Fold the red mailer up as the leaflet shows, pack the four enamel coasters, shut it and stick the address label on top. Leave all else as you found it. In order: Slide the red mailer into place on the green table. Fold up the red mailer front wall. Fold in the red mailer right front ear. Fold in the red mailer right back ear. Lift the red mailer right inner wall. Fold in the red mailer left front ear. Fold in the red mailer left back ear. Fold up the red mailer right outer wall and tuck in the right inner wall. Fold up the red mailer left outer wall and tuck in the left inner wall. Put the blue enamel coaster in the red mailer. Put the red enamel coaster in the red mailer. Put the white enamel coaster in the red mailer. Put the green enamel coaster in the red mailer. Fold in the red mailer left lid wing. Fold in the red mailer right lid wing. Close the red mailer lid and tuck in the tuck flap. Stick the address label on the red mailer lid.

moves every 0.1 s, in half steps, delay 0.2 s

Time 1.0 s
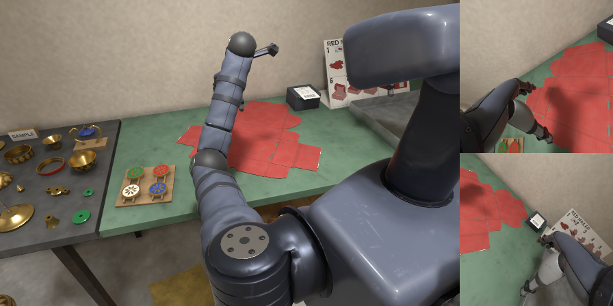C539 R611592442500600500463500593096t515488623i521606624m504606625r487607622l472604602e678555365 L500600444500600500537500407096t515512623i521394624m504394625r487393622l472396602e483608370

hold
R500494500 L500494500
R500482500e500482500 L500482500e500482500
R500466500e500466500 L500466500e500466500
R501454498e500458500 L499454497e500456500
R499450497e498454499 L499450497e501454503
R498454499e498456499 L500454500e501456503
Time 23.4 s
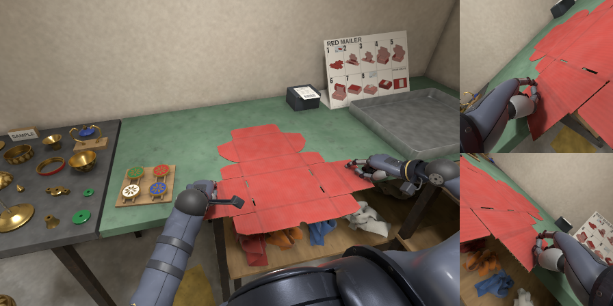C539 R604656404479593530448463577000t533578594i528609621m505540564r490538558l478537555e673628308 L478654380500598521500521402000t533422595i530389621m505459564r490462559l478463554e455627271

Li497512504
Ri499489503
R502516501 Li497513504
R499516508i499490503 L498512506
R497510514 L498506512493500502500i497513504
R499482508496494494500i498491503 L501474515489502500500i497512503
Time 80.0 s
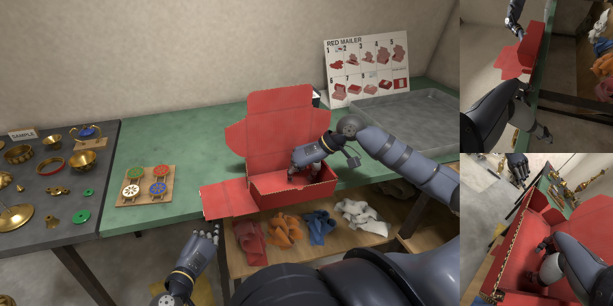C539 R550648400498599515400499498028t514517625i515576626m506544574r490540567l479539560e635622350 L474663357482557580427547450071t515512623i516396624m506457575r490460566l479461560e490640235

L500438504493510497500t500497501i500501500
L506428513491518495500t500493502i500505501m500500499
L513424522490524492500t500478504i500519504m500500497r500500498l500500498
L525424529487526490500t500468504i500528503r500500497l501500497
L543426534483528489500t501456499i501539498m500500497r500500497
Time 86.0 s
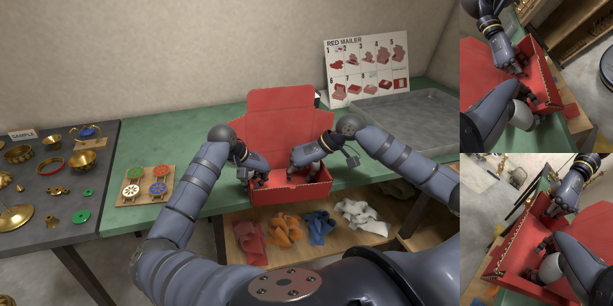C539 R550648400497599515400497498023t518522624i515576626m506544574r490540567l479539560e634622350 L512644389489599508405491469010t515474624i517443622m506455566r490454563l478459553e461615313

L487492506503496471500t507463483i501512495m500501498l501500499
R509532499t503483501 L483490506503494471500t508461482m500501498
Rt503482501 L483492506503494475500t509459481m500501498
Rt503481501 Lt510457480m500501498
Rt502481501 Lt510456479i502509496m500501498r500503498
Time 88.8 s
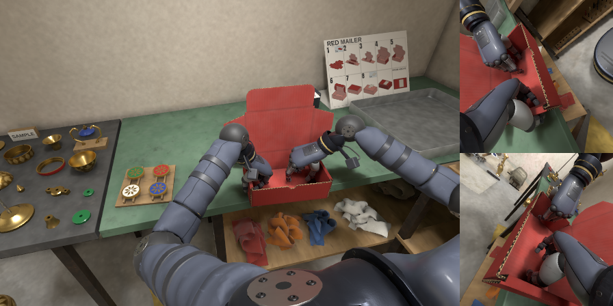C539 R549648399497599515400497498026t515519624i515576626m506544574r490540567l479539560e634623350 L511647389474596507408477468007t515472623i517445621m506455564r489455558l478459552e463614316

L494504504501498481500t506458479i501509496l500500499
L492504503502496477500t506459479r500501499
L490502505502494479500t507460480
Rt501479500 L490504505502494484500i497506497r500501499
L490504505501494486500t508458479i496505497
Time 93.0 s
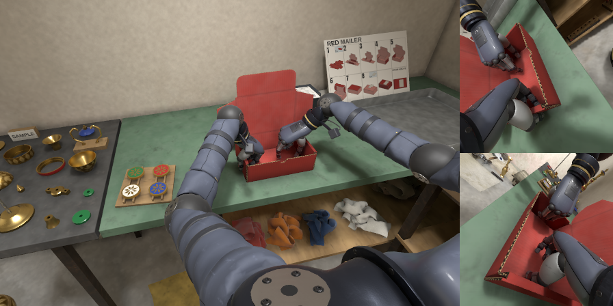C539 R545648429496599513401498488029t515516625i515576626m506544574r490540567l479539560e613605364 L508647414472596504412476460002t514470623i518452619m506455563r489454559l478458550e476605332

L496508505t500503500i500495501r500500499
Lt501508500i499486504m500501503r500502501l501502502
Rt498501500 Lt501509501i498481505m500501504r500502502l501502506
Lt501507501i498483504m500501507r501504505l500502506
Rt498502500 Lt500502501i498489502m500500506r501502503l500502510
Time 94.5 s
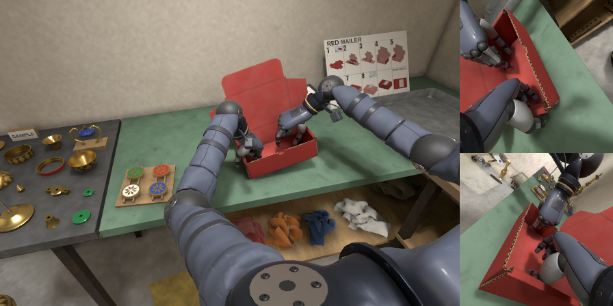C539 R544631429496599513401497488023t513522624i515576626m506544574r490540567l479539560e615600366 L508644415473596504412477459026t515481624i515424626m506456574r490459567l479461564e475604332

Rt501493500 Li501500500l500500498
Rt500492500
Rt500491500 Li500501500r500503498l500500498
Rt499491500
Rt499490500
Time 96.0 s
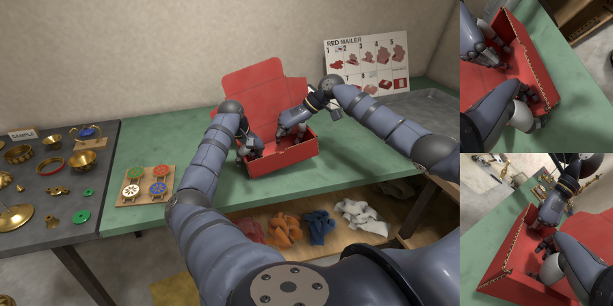C539 R544635429496599513401498488031t515514624i515576626m506544574r490540567l479539560e614601366 L508644415472596504412476459024t515481624i515427625m506456574r491461565l479461559e476604332

R506538502t500499500 Li500501500r500501500
R504528501
R502522501t500500499 Lr499500500
R490514498t500501500
R472506495 Lr500499500
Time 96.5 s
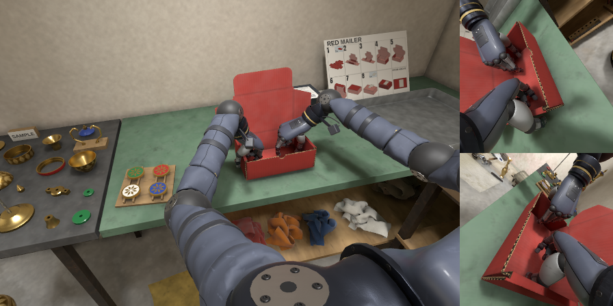C539 R545645429496599513401498488031t515514624i515576626m506544574r490540567l479539560e613605364 L508644415472596503412476459025t515481624i515425625m506456574r490461565l479461559e476604332

R470500495t500501500
R484498496t500502500
Rt500502500 Lr500499501
hold
Rt500501500
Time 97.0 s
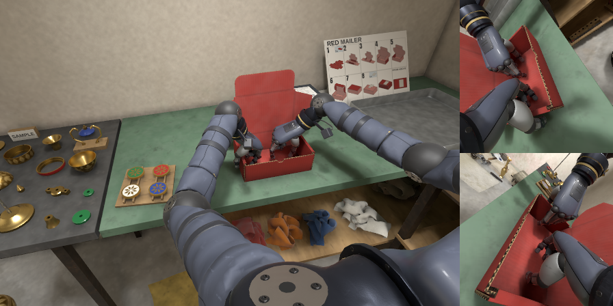C539 R540648428496599513401497488030t515515624i515576626m506544574r490540567l479539560e610604364 L507644415473596503412477458025t515481624i515425625m506456574r490460565l479461559e475604332

hold
hold
R501498496 L501496496
hold
hold
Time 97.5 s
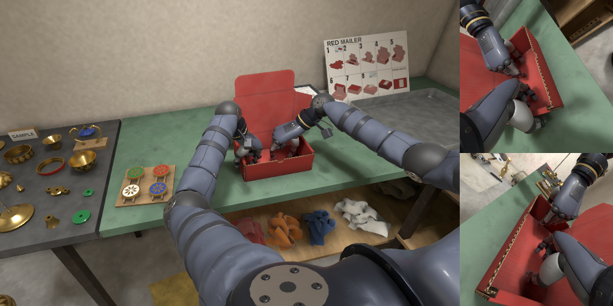C539 R540647428495599513401497488028t515517624i515576626m506544574r490540567l479539560e610604364 L507644415473596503412477458025t515481624i515425625m506456574r490460566l479461559e475604332

hold
R502454501 Lt500502500i500498500
R504408501 L500492500t500508500i500492500
R507390498e515460521 L500456500
R514398491e522464519 L498418499
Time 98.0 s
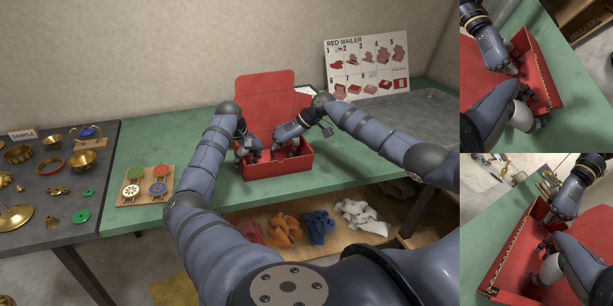C539 R540644428495599513401497488028t515517624i515576626m506544574r490540567l479539560e611604364 L507644414473596503412477458025t515481624i515425625m506456574r490460566l479461559e475604332

R537422471494504498500 L491402495501500498500
R562450451491510495500 L480410486499498497500
R576472442490514494500 L459442463500494496500
R580484439488514493500 L438476439501492492500
R578490436488514493500 L425498428500492489500
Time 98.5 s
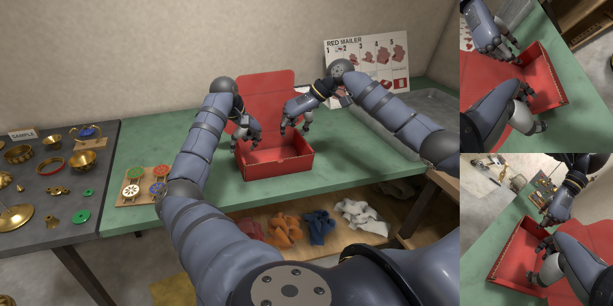C539 R548620422498599511400499492028t515517624i515576626m506544574r490540567l479539560e621600367 L505624413474597503412478458037t515488624i515418625m506456574r490460566l479461559e471597334

R578488436488514493500 L421506428499492487500
R583490436488514493500 L425508428501490487500
R587490437488514493500 L428506427500490489500
R587492435486514492500 L428504427498492489500e445502416
R579494441488514493500 L425504428498492489500
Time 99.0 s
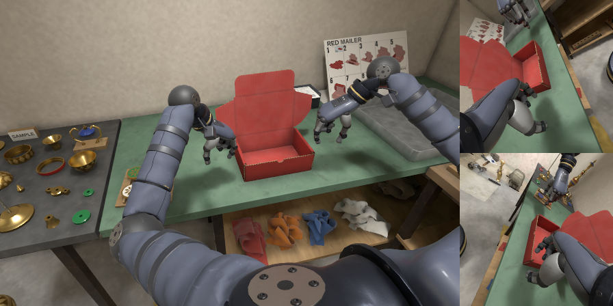C539 R571616404504600501400504506028t515517624i515576626m506544574r490540567l479539560e643606360 L486622395484599503414488450037t515488624i515418625m506456574r490460566l479461559e454603315

R549496463491508496500 L424504430500490489500
L426502431500492489500
R500502500498500499500 L424502430500492489500
L421502427500490489500
R500500500 L426502426500490489500
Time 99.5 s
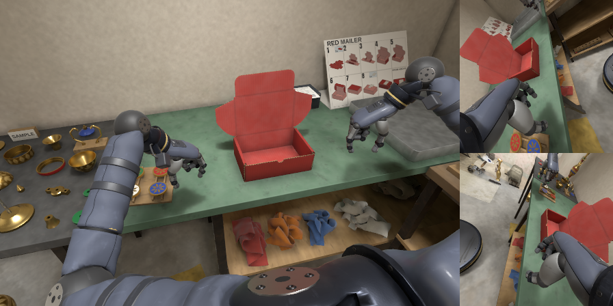C539 R587614392508599492401509514028t515517624i515576626m506544574r490540567l479539560e657608353 L465622375494600502418497443037t515488624i515418625m506456574r490460566l479461559e440603290

L435502434499492491500
L462500464
L488500491499500497500
hold
hold
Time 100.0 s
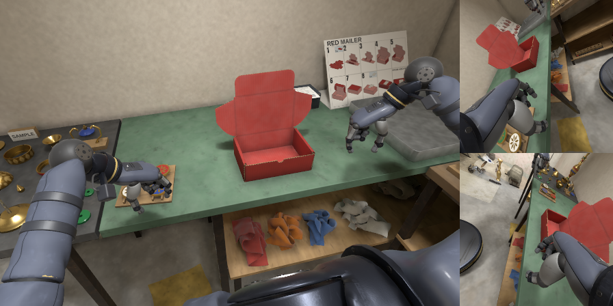C539 R587614391508599492401509514028t515517624i515576626m506544574r490540567l479539560e657608353 L448623358502600503422504437037t515488624i515418625m506456574r490460566l479461559e434596269

hold
Lt500503501i501497501m499500504
Lt500510501i503489501m499497521
L500500500t500517500i505483500m498476542
Lt501519498i506484499m500452544
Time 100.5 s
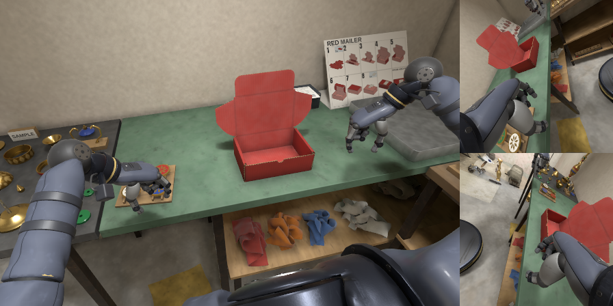C539 R587614392508599492401509514028t515517624i515576626m506544574r490540567l479539560e657608353 L448623358503600502422504437037t515489624i515418625m506456575r490460566l479461559e434596270

Lt501514498i506490499m501442529
Li504493498m502463509
Lt500503499i502496499m501480500
hold
Lm500495500
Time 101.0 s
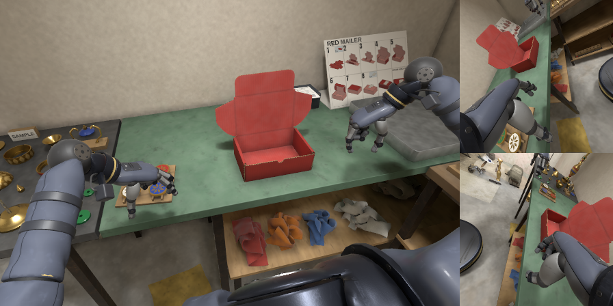C539 R587614392508599492401509514028t515517624i515576626m506544574r490540567l479539560e657608353 L448623358503600502422504437096t515511623i523397625m506401626r490460566l479461559e434596270

B504500500
B515500500
B531500500
B544500500
B550500500
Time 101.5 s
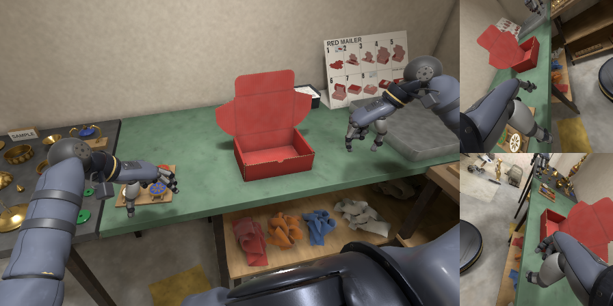C539 R586614393508599493401509514028t515517624i515576626m506544574r490540567l479539560e656608356 L447622360503600503422504437096t515512623i524394624m506393625r490460566l479461559e433596272

B550500500
B545500500
B534500500
B519500500
hold
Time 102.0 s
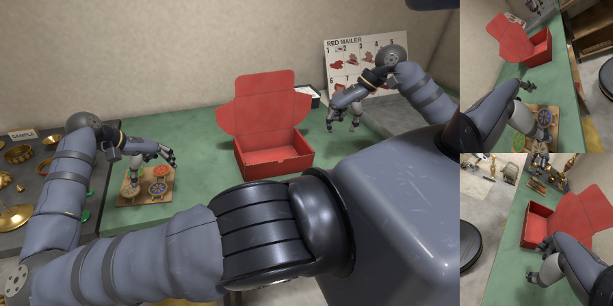C539 R581615420508599492401509514028t515517624i515576626m506544574r490540567l479539560e651608380 L442623387503600502422504438096t515512623i524394624m506393625r490460566l479461559e428596298

hold
hold
hold
hold
hold
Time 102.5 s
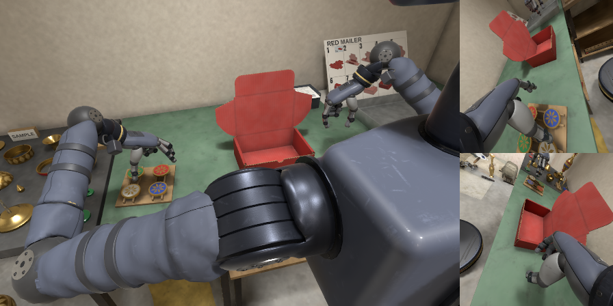C539 R580614424508599492401509514028t515517624i515576626m506544574r490540567l479539560e650608385 L441623390503600502422504438096t515512623i524394624m506393625r490460566l479461559e427596302

hold
hold
hold
hold
hold
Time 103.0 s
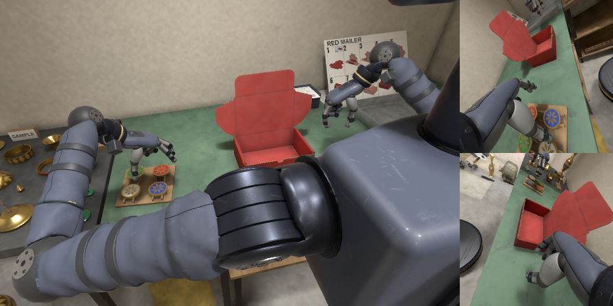C539 R580614424508599492401509514028t515517624i515576626m506544574r490540567l479539560e650608385 L441623391503600502422504438096t515512623i524394624m506393625r490460566l479461559e427596302

hold
hold
hold
hold
hold
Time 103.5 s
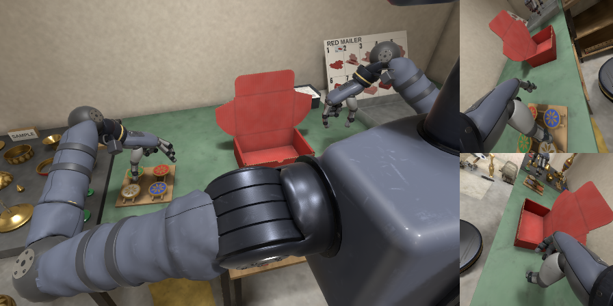C539 R580614424508599492401509514028t515517624i515576626m506544574r490540567l479539560e650608385 L441623391503600502422504438096t515512623i524394624m506393625r490460566l479461559e427596302

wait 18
L494538504t500489501i500508501m500505500
L489578506i500515501m500512500
L489592506500498500500m500512500
L492588505t500494500i500505500m500505500
L497562503i500501500m500505500
L500534500t500493501i500502500m500502500r500500499
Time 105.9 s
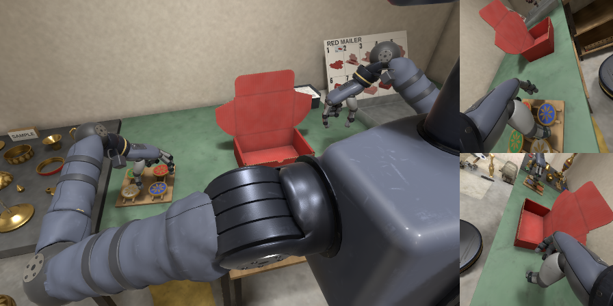C539 R580614424508599492401509514028t515517624i515576626m506544574r490540567l479539560e650608385 L439636392503600502422504437081t515502624i524408625m506403625r490460566l479461559e429601302

L500514500t500499500i500501500m500504500
hold
Lt500502500
Lt500495500i500505500m500504500
Lt500493500m500505500r500500501
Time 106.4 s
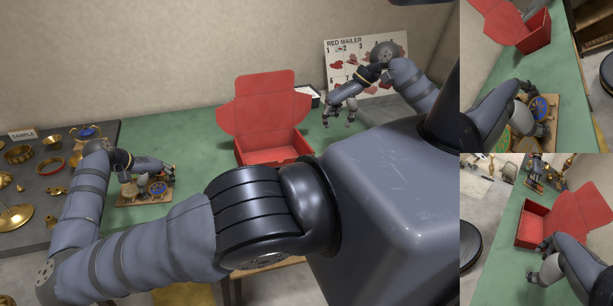C539 R580614424508599492401509514028t515517624i515576626m506544574r490540567l479539560e650608385 L439646392503600502423504437074t515497624i524409625m506408625r490460566l479461559e431605302

Lt500494500i500505500m500505500
Lt500495500i500505500m500505500
Lt500495500i500505500m500505500
Lt500495500i500505500m500505500
Lt500501500i500505500m500505500
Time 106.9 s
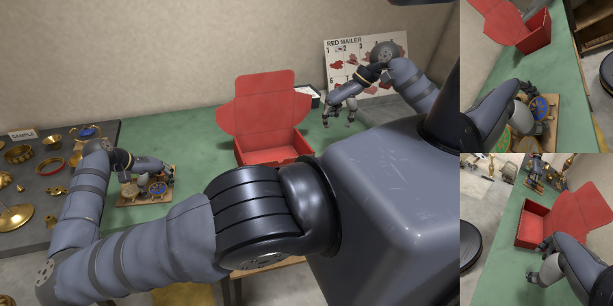C539 R580614424508599492401509514028t515517624i515576626m506544574r490540567l479539560e650608385 L439646392503600502423504437061t515491624i524415625m506414625r490460566l479461559e431605302

Li500501500m500505500
L500498500t500497500i500501500m500501500
L501486498t500486499i500504499m500502499r500500498l500500499
L499468497t501478497i499508499m500505498r500500497l501500497
L498438499t501479497i499510499m500509498
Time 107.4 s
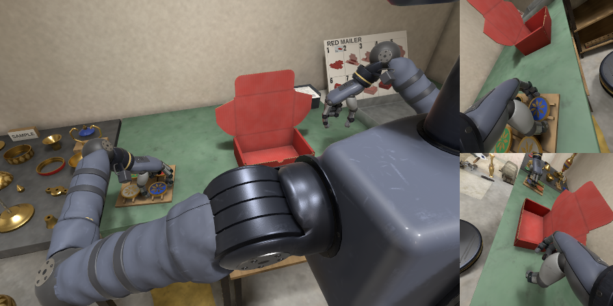C539 R580614424508599492401509514028t515517624i515576626m506544574r490540567l479539560e650608385 L439646392503600502423504437055t515489624i524420625m506420625r490460566l479461559e431605302

L498418499t501480497i499512499m500511498r500500497
L498444499r500500497l501500497
L500480500t501480497
Lr500500497
Lr500500497l500500498
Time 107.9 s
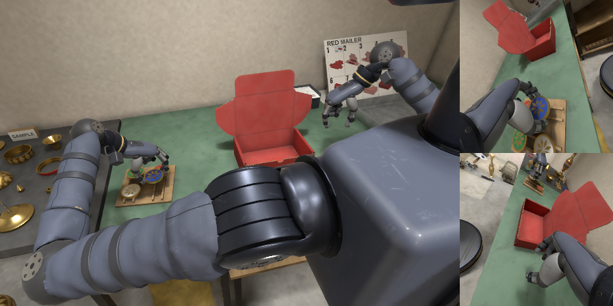C539 R580614424508599492401509514028t515517624i515576626m506544574r490540567l479539560e650608385 L438631392503600502423504437051t515486624i524420625m506420625r490460562l479461555e428600302

L506496502
L532476517
L558456533t502479497r500499498l500499499
L574458546500496500500
L583470552500490500500
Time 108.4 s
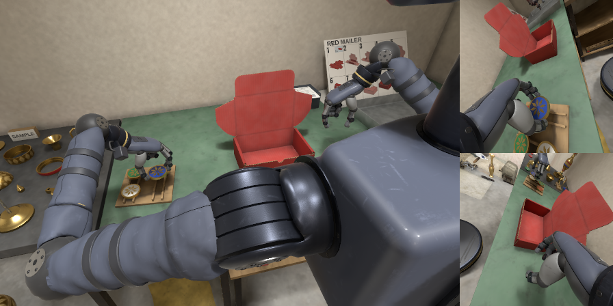C539 R580614424508599492401509514028t515517624i515576626m506544574r490540567l479539560e650608385 L443628395503600502423504437051t515486624i524420625m506420625r490460559l479461553e428600304

L586480549500488500500r499499499l500499499
L585486546502488501500
L587488547502488501500
L589490547500488500500r500499499l500499499
L591492542501488498500
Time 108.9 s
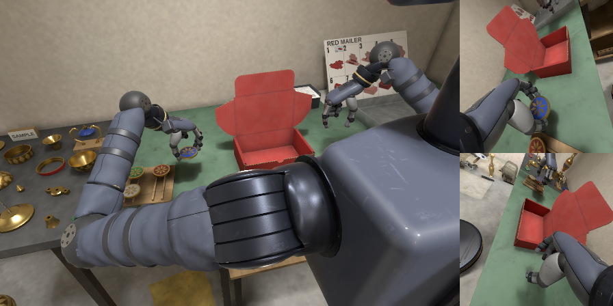C539 R580614424508599492401509514028t515517624i515576626m506544574r490540567l479539560e650608385 L466621408502600502429503430051t516486624i524420625m506420625r490459557l478459551e433604319

L593494536501490498500
L593494532502492501500
L594494530502492501500
L595496526
L596498524500498500500
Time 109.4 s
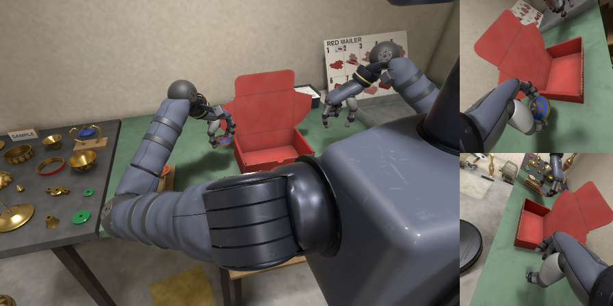C539 R580614424508599492401509514028t515517624i515576626m506544574r490540567l479539560e650608385 L492620418502600502436503423051t516486624i524420625m506420625r490458556l478458551e442608336

L595500520500498500500
L596502518
L597504516
L597506516
L591518514
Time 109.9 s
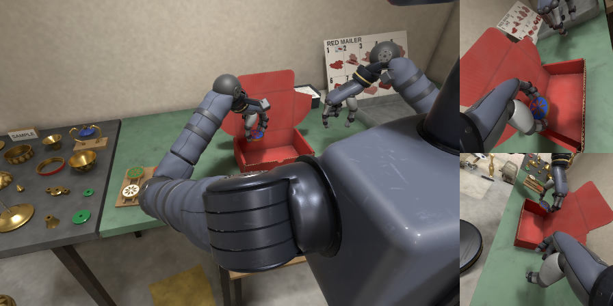C539 R580614424508599492401509514028t515517624i515576626m506544574r490540567l479539560e650608385 L519620424502600502438503422051t516486624i524420625m506420625r490458556l478458551e456611351

L581534512
L553560508
L525586503
L506598500
L500592500
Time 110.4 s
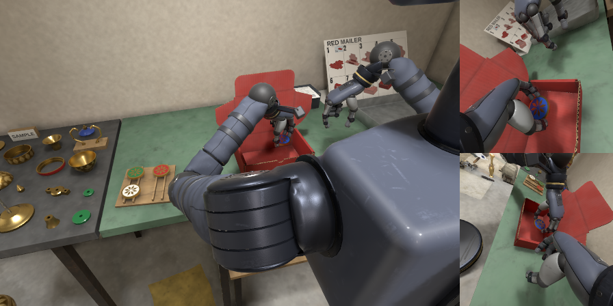C539 R580614424508599492401509514028t515517624i515576626m506544574r490540567l479539560e650608385 L539631427502600502438503422051t516486624i524420625m506420625r490458556l478458551e470615358

L499566502
L502536501
L501512498
L499508497t501484498i499508499m500507499r500499500
Lt501495500i499503500m500502500
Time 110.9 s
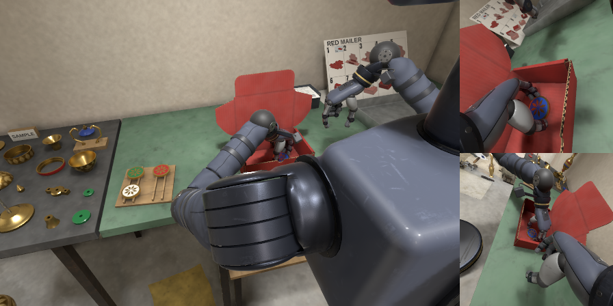C539 R580614424508599492401509514028t515517624i515576626m506544574r490540567l479539560e650608385 L540648428502600502438503422051t515486624i524421625m506420625r490458556l478458551e472623352

Lt501501500i500499500m500499500r500501500
Lt501502500i500498500m500498500r500501500
Lt501504500i500497500m500497500
Lt501505500i500496500m500497500
Lt500510500i500493500m500493500r500501502l500502504
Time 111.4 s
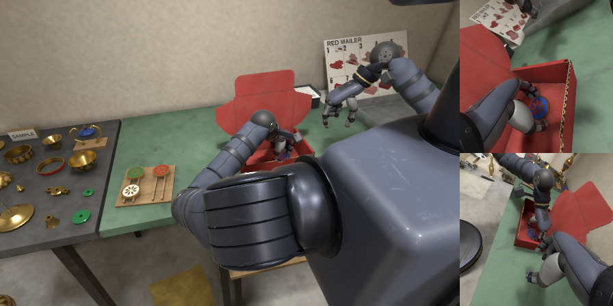C539 R580614424508599492401509514028t515517624i515576626m506544574r490540567l479539560e650608385 L540648428502600502438503422054t515487624i524418625m506418625r490458556l478458551e472623352

Lt500511500i500495500m500495500r500501506l500501503
Lt500512500r500501505l501502506
Lt500511500l501501503
L497500497t500510500r500500502
L499464497r500500502l500500502
